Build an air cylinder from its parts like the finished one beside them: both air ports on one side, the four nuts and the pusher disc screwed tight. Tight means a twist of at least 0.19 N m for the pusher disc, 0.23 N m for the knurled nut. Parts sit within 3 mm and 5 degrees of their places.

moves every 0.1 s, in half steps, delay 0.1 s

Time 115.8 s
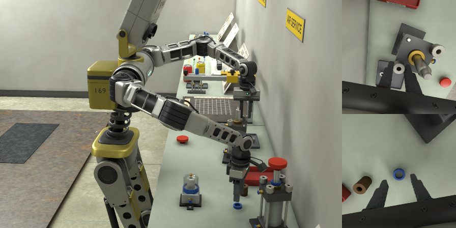C520 R557707595500600500462500408050e500618566 L578671701500600500405500530024e535603758

L500500500500612500500
L500500500500612500500
L500500500500610500500e500500500
L500500500500610500500
L500500500500612500500
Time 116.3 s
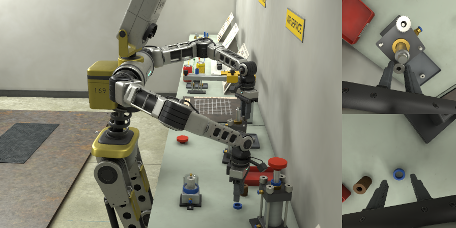C520 R557707595500600500462500408050e500618566 L578671702500600500477500597024e535604759

L502500499500612500500
L502500499500610500500
L502500499500610500500
L501500498500612500500
L501500498500612500500
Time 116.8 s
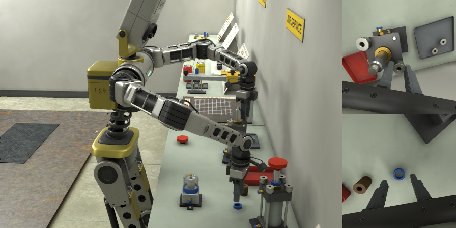C520 R557707595500600500462500408050e500618566 L578671702500600500572500569024e536607759

L499500498500612500500e500500500
L499500498500612500500
L499500498500610500500
L499500498498610501500
L499500498498612501500
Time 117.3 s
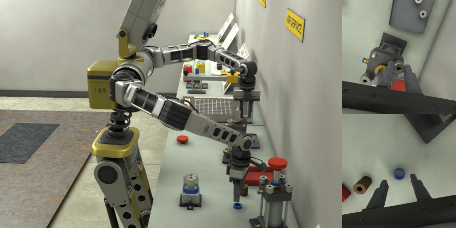C520 R557707595500600500461500408050e500618566 L578671702500600500596500473024e536608759

L499500498500612500500
L499500498500612500500
L499500498500610500500e500500500
L498500499500610500500
L498500499500612500500
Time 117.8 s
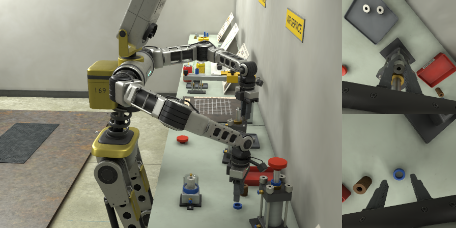C520 R557707595500600500462500408050e500618566 L578671702501600500525500403024e536609760

L498500499501612502500
L498500499501604502500
L498500501500564500500
L498500501500524500500
hold
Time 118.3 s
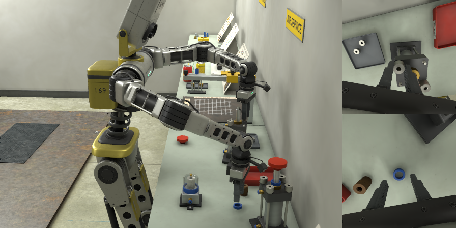C520 R557707595500600500462500408050e500618566 L578671702501600500447500415024e536610760

hold
L498500501501454502510
L498500501501406502505e499490498
L498500501500388500500
L500498500500390500500
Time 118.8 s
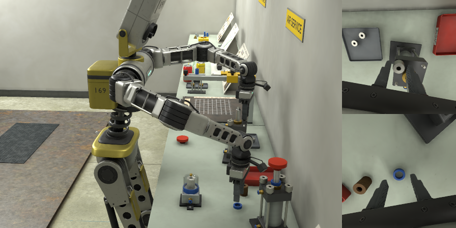C520 R557707594500600500462500408050e500618566 L578671702500600500488500401029e536609759

L502500499500390500500
L502500499500388500500
L500500500500388500500
L500500500500390500500
L500500500500390500500
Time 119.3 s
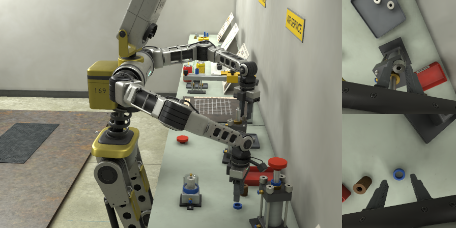C520 R557707594500600500462500408050e500618566 L578671702500600500579500439029e536608759

L500500500500388500500e498486501
L500500500500388500500
L500500500500390500500
L500500500500390500500
L500500500502390499500
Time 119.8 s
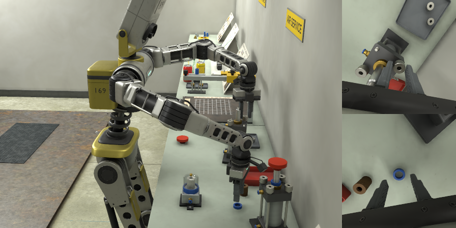C520 R557707594500600500461500408050e500618566 L578671702500600500593500538029e536606759

L500500500502388499500
L500500500500388500500
L500500500499390498500
L500500500500390500500
L500500500500388500500
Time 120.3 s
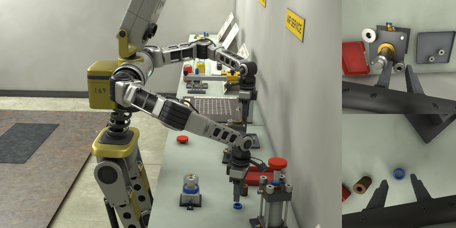C520 R557707595500600500462500408050e500618566 L578671702500600500515500599029e536606759

L500500500500388500500e499490498
L500500500500390500500
L500498500500390500500
L500500500500390500500
L500500500500390500500e499486496
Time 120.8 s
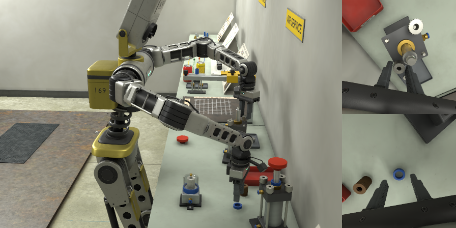C520 R557707594500600500462500408050e500618566 L578671702500600500422500563029e535604759

L500500500500388500500
L500500500500396500500
L500500500500436500500
L500500500500484500471
L500500500500542500500
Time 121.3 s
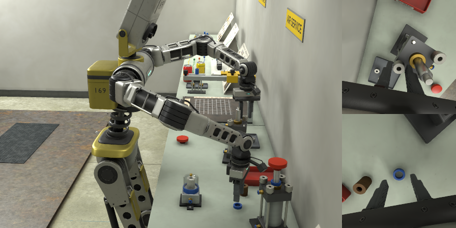C520 R557707595500600500462500408050e500618566 L578671701500600500401500488029e535601758

L500500500500588500500
L500500500500608500500
L500500500500610500500
L500500500500610500500
L500500500500612500500
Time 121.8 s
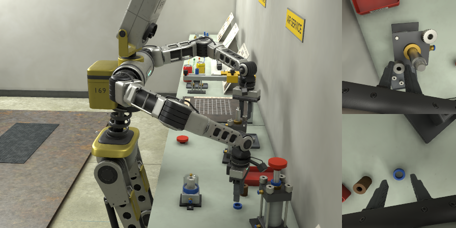C520 R557707595500600500462500408050e500618566 L578671701500600500425500566024e535604759

L500500500500612500500
L500500500500612500500e501500498
L500500500500610500500
L500500500500610500500
L502500499500612500500
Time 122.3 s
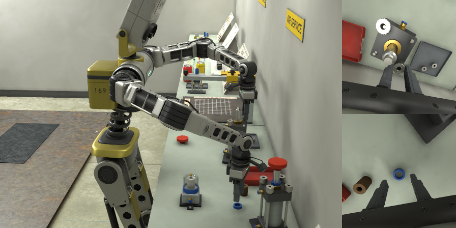C520 R557707594500600500462500408050e500618566 L578671702500600500518500598024e535605759

L502500499500612500500
L501500498500612500500
L499500498499610498500
L499500498499610498500
L499500498500612500500
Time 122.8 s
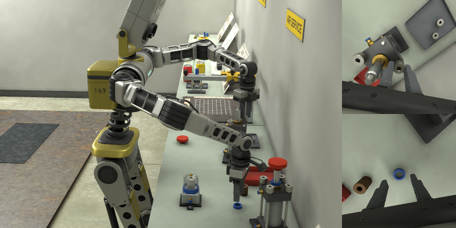C520 R557707595500600500462500408050e500618566 L578671702500600500594500534024e536607759

L499500498500612500500e501500498
L499500498500612500500
L499500498500612500500
L499500498501610502500
L499500498501610502500
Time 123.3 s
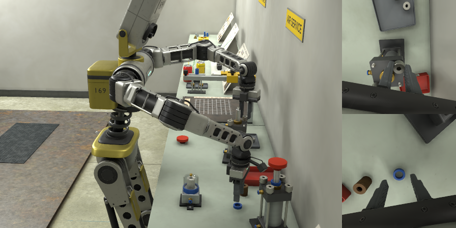C520 R557707595500600500462500408050e500618566 L578671702501600500577500436024e536608759

L499500498500612500500
L499500498500612500500
L498500499501610502500e500500500
L498500499501610502500
L498500499501604502500
